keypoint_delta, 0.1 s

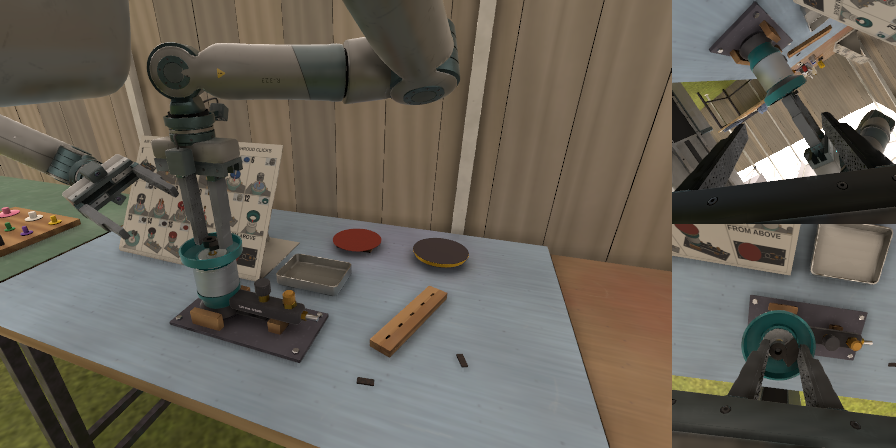R -214 268 534, 0 100 0, 93 0 -36, 39. L -353 242 602, 82 19 -53, 56 -42 72, 103. Base. Camera 431, -1 42 91, 100 2 0

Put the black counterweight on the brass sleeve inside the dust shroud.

R500505500506499498494499502
